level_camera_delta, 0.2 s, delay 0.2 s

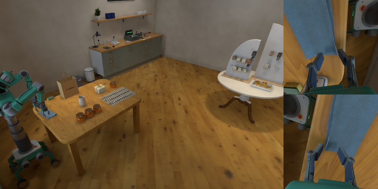R -1325 1477 1888, 5 100 7, 56 -8 83, 43. L -1490 1476 2006, 5 100 7, -56 9 -82, 43. Base. Camera 2291, 0 52 85, 100 1 0

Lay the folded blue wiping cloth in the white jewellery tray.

R500501499500500500500 L499501500500500500500 B500500500
